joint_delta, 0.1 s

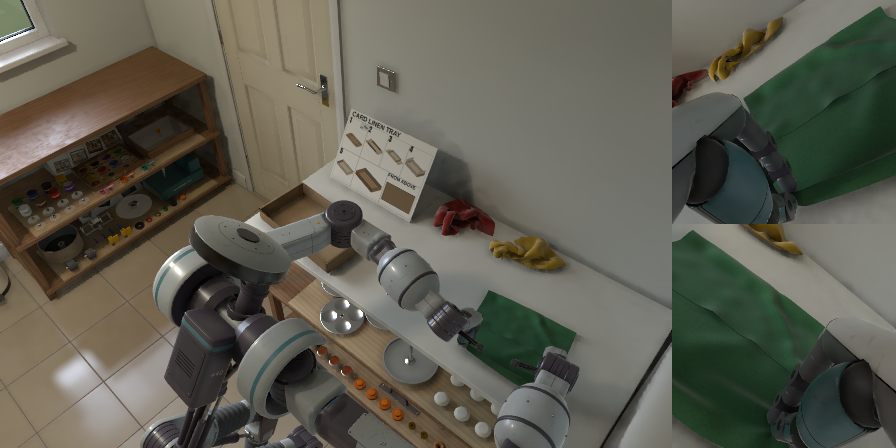R joints 121 92 -92 101 91 -47 -4, 662 -610 838, -1 0 -100, 98 21 -1, 0, tips 20 53 152, 29 61 154, 6 59 154. L joints 123 -13 -94 89 54 -99 109, 613 -373 840, -1 0 -100, -99 -16 1, 0, tips 21 -52 151, 30 -70 154, 6 -67 153. Torso joints 308. Base. Camera -260 -816 2293, 47 53 -71, 71 -70 -6

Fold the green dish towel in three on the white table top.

R510482511485502471504500t503515495i500489495m500496498 L510506512490514505482500t502492497i500509497m500501499 T498 B500500500
